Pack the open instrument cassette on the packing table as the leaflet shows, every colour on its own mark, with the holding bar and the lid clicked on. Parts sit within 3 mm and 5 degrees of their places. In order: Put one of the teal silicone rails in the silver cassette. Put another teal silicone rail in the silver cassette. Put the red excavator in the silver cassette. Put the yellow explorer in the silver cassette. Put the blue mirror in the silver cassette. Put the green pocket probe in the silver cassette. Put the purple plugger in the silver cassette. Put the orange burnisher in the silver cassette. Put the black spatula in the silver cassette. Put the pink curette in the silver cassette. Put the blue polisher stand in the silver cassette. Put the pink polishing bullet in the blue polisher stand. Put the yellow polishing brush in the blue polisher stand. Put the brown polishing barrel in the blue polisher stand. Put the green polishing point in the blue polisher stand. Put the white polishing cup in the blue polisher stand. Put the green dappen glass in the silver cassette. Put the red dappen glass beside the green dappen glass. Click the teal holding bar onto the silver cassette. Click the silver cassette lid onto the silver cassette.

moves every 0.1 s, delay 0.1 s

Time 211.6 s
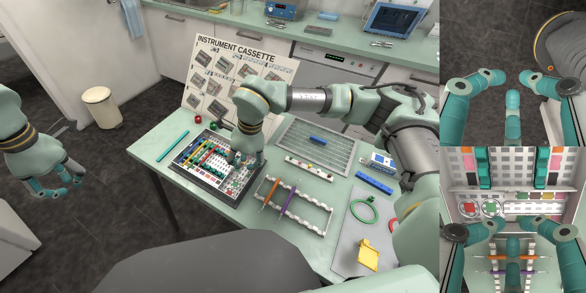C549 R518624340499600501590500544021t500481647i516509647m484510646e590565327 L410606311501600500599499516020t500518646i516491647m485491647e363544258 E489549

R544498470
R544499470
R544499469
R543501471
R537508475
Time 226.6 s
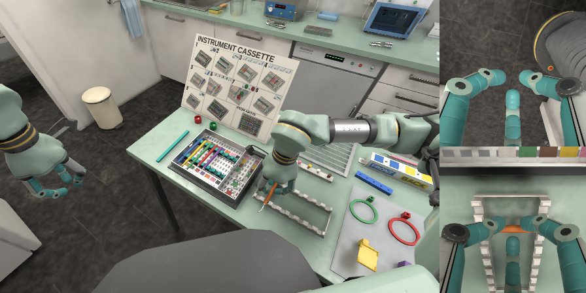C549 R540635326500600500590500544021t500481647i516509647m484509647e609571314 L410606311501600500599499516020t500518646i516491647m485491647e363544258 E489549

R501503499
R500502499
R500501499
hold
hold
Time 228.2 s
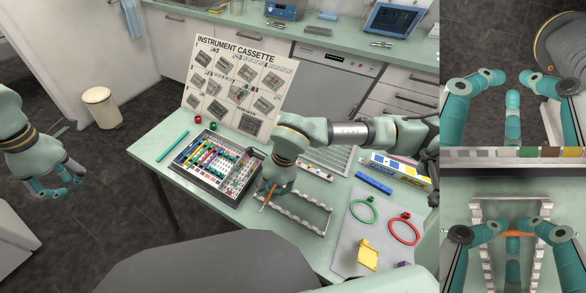C549 R540637326500600500590500544013t500486647i513507647m487508648e609572314 L410606311501600500599499516020t500518646i516491647m485491647e363544258 E489549

Rt500506499
Rt500503499i496498499m506496498
Rt500503498i495498498m507495497
hold
hold
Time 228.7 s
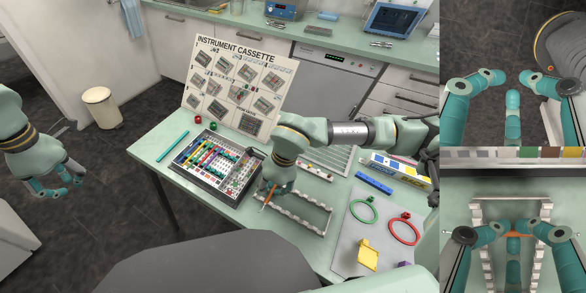C549 R540637326500600500590500544010t500488647i510505646m487509648e609572314 L410606311501600500599499516020t500518646i516491647m485491647e363544258 E489549

Ri497499499
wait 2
R500493498
R499486498
R497477500
R493473503
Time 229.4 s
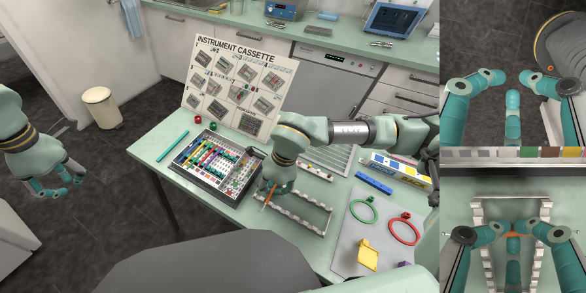C549 R540636326500600500590500544009t500488647i510504645m487509648e609571314 L410606311501600500599499516020t500518646i516491647m485491647e363544258 E489549

R484477510
R475485516e475498519
R469494521
R466499522
R465500523
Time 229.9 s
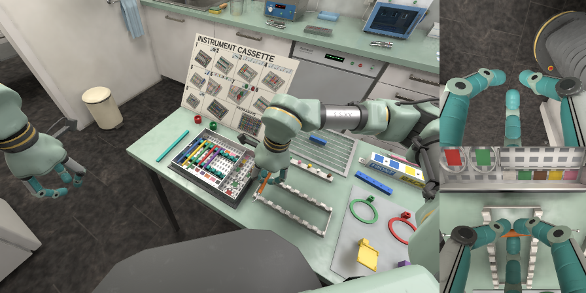C549 R534628329500600501590500544009t500489647i510504645m487509648e602568320 L410606311501600500599499516020t500518646i516491647m485491647e363544258 E489549

R464500523
R465499524
R465498524
R464497524
R462498523
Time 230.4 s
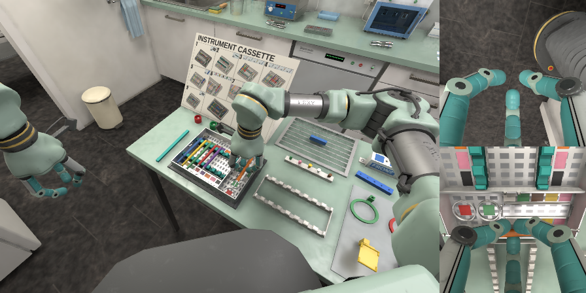C549 R517628341500600500590500544009t500489647i510504645m487509648e587568328 L410606311501600500599499516020t500518646i516491647m485491647e363544258 E489549

R462498523
R464499523
R470501521
R476504517
R486508511
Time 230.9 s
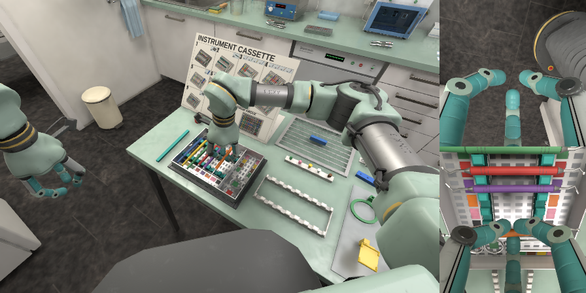C549 R503628350500600500590500544009t500489647i510504645m487509648e570567333 L410606311501600500599499516020t500518646i516491647m485491647e363544258 E489549

R494510505
R500508501i497501499
hold
hold
hold
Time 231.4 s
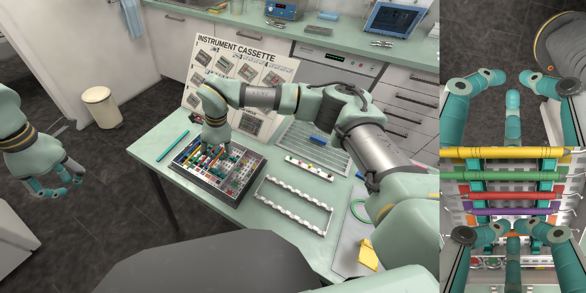C549 R498631354500600500590500544009t500489647i510504645m487509648e565568333 L410606311501600500599499516020t500518646i516491647m485491647e363544257 E489549

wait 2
R501499499501501500500
R502500498
R502500497502502499500
R503500497502502498500
R502500497502503498500
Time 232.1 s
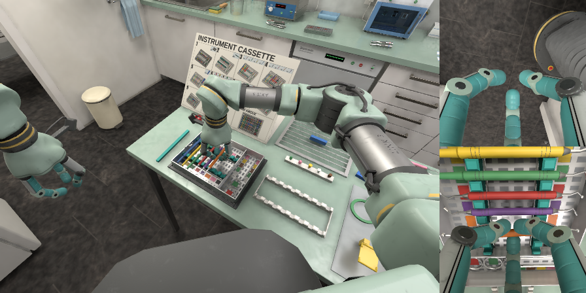C549 R498632353500600502590499543009t500489647i510504645m487509648e566569333 L410606311501600500599499516020t500518646i516491647m485491647e363544257 E489549

R502501498
R501503498
R502504499
R502503499e499507499
R502502499
